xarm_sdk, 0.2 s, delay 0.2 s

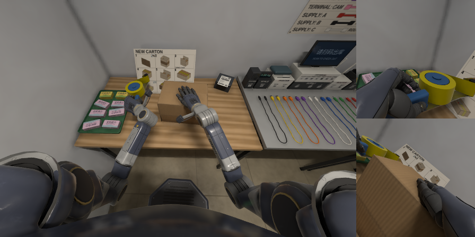R 548 -10 907, 41 16 -90, 84 33 44, 29, tips 51 105 74, 27 144 97, 4 153 102, -18 145 97, -40 123 85. L 572 280 917, 79 9 -60, -10 -96 -27, 15, tips 20 -27 124, 22 -60 126, 1 -53 124, -11 -49 120, -22 -45 104. Base. Head 3 56. Camera 103 5 1436, 56 3 -83, 6 -100 0
right.set_servo_cartesian([548.1, -9.6, 907.3, 154.1, -0.2, 111.4])
right.set_gripper_position(254)
right.move_thumb(51.2, 105.0, 74.1)
right.move_index(26.8, 144.0, 96.7)
right.move_middle(4.1, 153.4, 101.7)
right.move_ring(-17.7, 145.3, 96.9)
right.move_little(-40.1, 122.6, 85.3)
left.set_servo_cartesian([571.8, 279.7, 917.2, -156.1, -48.6, -24.0])
left.set_gripper_position(131)
left.move_thumb(20.0, -26.9, 123.9)
left.move_index(22.5, -60.2, 125.9)
left.move_middle(1.5, -53.1, 124.3)
left.move_ring(-10.5, -48.8, 119.6)
left.move_little(-22.5, -45.5, 104.2)
base.move(0.0, 0.0, 0.0)
head.move(3.5, 56.1)

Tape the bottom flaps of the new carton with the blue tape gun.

right.set_servo_cartesian([546.7, -10.4, 899.5, 155.9, -0.1, 111.3])
right.set_gripper_position(228)
right.move_thumb(50.4, 104.3, 75.4)
right.move_index(26.8, 142.8, 97.7)
right.move_middle(4.3, 149.2, 106.7)
right.move_ring(-17.1, 144.6, 97.9)
right.move_little(-40.0, 122.9, 84.9)
left.set_servo_cartesian([606.0, 230.1, 990.8, -143.2, -40.1, -50.4])
left.set_gripper_position(2)
left.move_thumb(18.1, -65.9, 106.8)
left.move_index(21.3, -45.2, 120.3)
left.move_middle(5.3, -41.0, 117.4)
left.move_ring(-10.1, -41.5, 115.0)
left.move_little(-20.7, -43.1, 102.9)
